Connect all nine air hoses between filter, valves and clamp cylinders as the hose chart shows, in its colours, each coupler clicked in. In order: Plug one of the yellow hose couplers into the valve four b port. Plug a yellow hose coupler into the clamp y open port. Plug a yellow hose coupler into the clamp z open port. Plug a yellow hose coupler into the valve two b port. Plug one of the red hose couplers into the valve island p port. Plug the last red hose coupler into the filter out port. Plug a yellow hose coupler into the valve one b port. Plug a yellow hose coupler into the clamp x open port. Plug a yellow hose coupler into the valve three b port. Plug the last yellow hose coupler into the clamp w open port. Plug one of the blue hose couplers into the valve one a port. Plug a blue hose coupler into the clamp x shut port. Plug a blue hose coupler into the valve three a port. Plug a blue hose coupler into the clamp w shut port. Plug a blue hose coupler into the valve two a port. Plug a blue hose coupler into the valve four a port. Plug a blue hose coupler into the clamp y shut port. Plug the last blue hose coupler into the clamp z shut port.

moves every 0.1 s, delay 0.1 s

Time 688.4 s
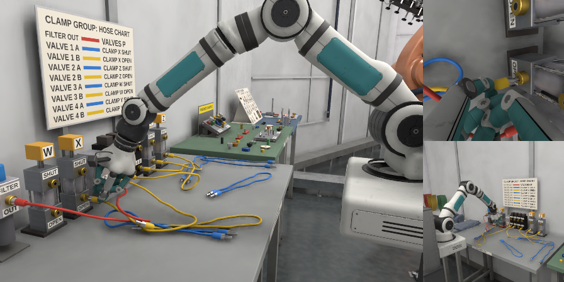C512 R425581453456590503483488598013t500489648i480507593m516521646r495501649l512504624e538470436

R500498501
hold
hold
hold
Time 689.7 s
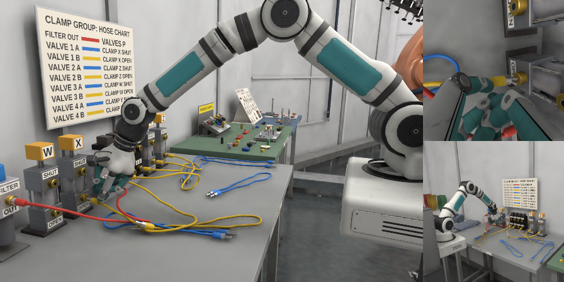C512 R425581453456590503483488598020t500487644i480507593m516521646r491512653l512504624e538470436

Rt500499501r495507501
Rt500498501r495507500
Rt500498501r498503499
Rt500497501r500500498
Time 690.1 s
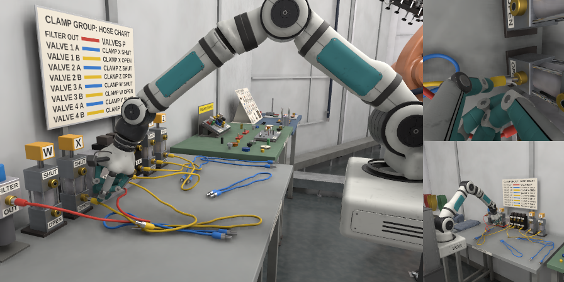C512 R425581453456590503483488598027t500485645i480507593m516521646r486520652l512504624e538470436

Rt500498501r502497497
Rt500499501r503496497
R502500499501503501500r503495496
R502500497501506502500r503496497
R502500496501508504500
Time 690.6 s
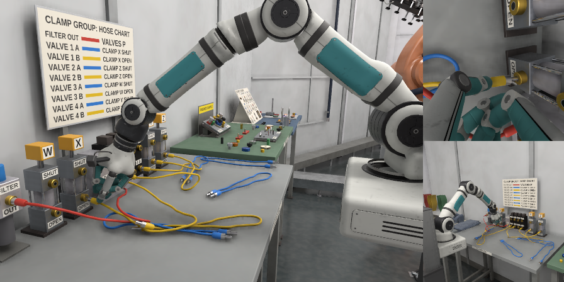C512 R425581453455589505486487598025t500484647i480507593m516521646r489515648l512504624e538470435

R503500497502510504500
R503500496502510503500
R502500496502508503500
R502502498501505503500
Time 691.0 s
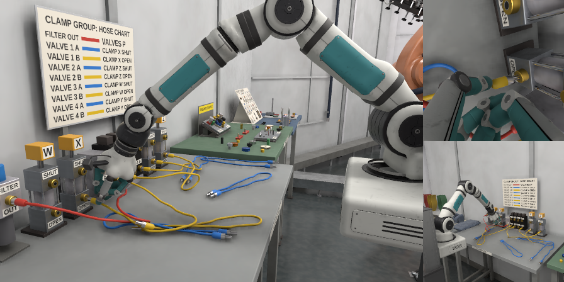C512 R426582451452587514500485599023t500484647i480507593m516521646r490513647l512504624e539468432

R502503499500503502500
R501503500
R501504500
R501503501
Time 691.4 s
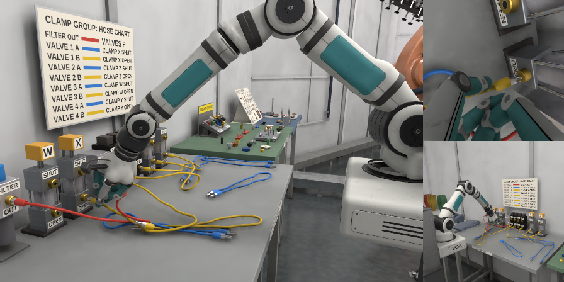C512 R426583451451586516504484599023t500484647i480507593m516521646r490513647l512504624e538469432

R502503501
hold
hold
hold
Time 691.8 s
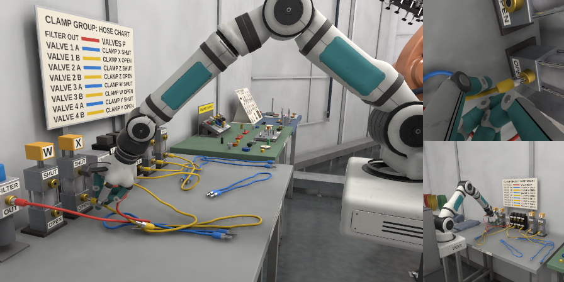C512 R426585451451586516504484599023t500484647i480507593m516521646r490513647l512504624e538469432

R501499500
R500500500
hold
hold
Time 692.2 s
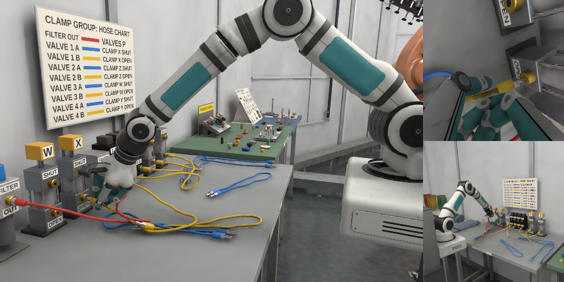C512 R425585451451586516504484599023t500484647i480507593m516521646r490513647l512504624e537470432

hold
Rt500508500r505493499
hold
Rr505493498
hold
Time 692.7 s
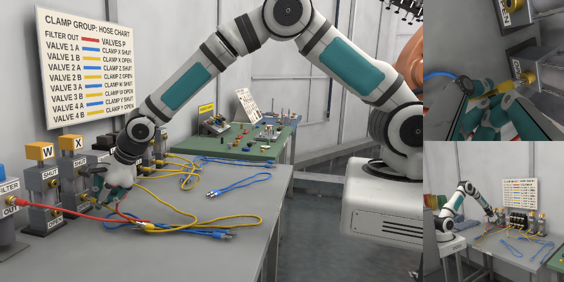C512 R425585451451586516504484599016t500489647i480507593m516521646r494509647l512504624e537470432

hold
hold
Rt500503498
Rt500504497
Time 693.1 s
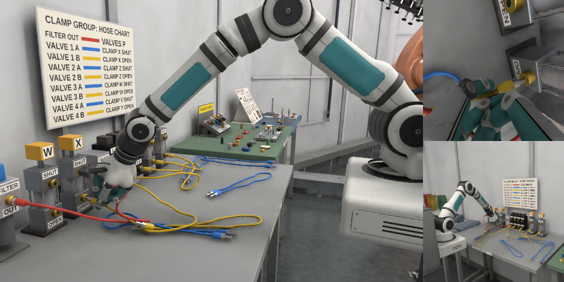C512 R425585451451586516504484599015t500489648i480507593m516521646r494507646l512504624e537470432

Rt500505497
hold
hold
R501498502500499499500
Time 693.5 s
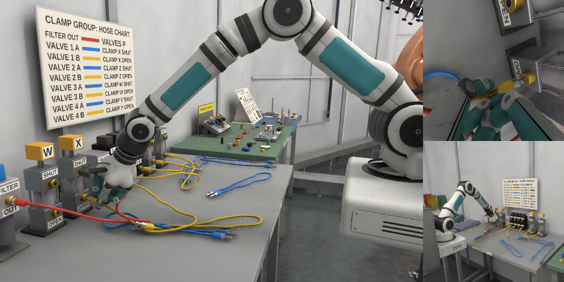C512 R425585451451586516504484599015t500489648i480507593m516521646r494507646l512504624e537470432

R501497502500499498500
R500496503499498498500
R500496503499498498500
R500497503
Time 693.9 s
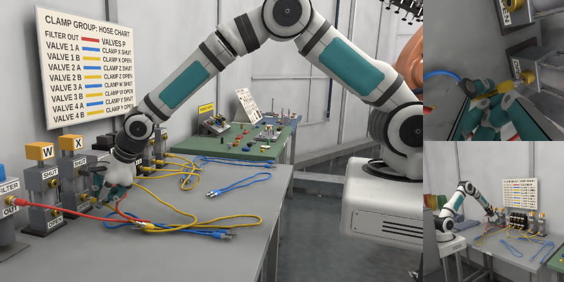C512 R425584452453587514502485599015t500489648i480507593m516521646r494507646l512504624e537470433

R499497502500499499500
R498497503
R498498503
R498498503
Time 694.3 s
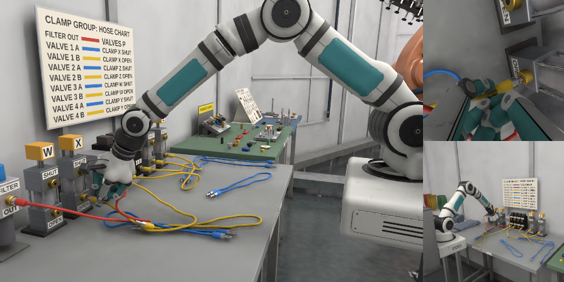C512 R425584452455588514500485599015t500489648i480507593m516521646r494507646l512504624e537471433

R497498502
hold
hold
hold
